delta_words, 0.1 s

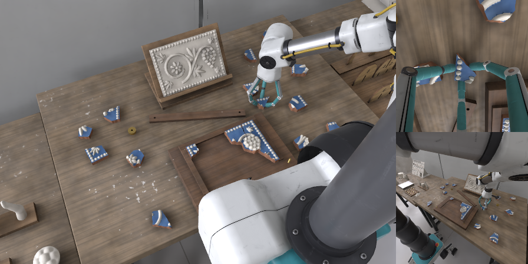R 235 981 774, 0 100 0, -16 0 -99, 28, tips 0 -19 199, 19 11 199, -18 9 200. Base. Camera 997, 0 84 55, 100 0 0

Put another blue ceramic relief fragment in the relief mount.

R left 6 up 25 near 4 close 15t500513496i477487491m522490491 B500500500
